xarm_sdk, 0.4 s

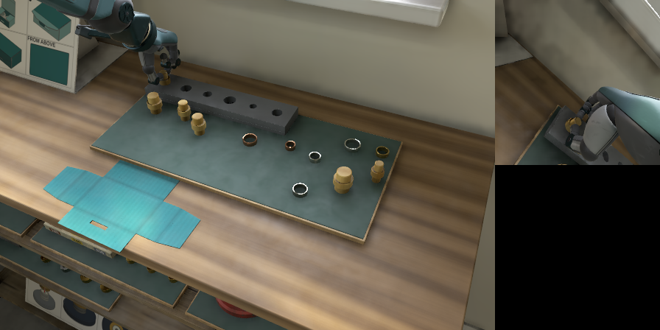R 677 120 43, 0 0 -100, 99 17 0, 4, tips 18 33 106, 18 59 108, 6 45 64. Camera 170 -525 584, 53 46 -71, 62 -79 -5
arm.set_servo_cartesian([676.7, 119.9, 43.4, 179.8, 0.1, 99.7])
arm.set_gripper_position(37)
arm.move_thumb(17.6, 32.9, 106.4)
arm.move_index(18.2, 59.2, 107.8)
arm.move_middle(6.4, 44.8, 64.1)

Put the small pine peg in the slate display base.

arm.set_servo_cartesian([665.5, 113.7, 62.2, 179.9, 0.1, 99.2])
arm.set_gripper_position(170)
arm.move_thumb(16.5, 20.3, 107.6)
arm.move_index(17.2, 72.7, 108.0)
arm.move_middle(6.4, 43.8, 68.1)
